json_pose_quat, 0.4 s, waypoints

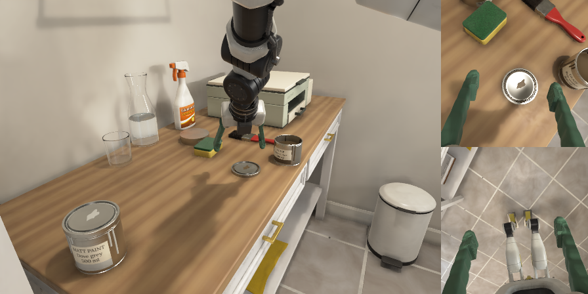R 433 6 366, 0 0 -100, 0 -100 0, 124. L 786 415 97, 56 -13 -82, -19 -98 2, 112. Camera 102 639 415, 88 -22 -42, -25 -97 -3
{"right": {"position": [0.433, 0.006, 0.366], "rotation": [0.000, 1.000, 0.000, 0.001], "gripper": 0.124}, "left": {"position": [0.786, 0.415, 0.097], "rotation": [0.038, 0.948, -0.091, 0.301], "gripper": 0.112}}

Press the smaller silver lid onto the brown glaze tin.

{"left": {"position": [0.803, 0.387, 0.084], "rotation": [0.049, 0.935, -0.139, 0.321]}}
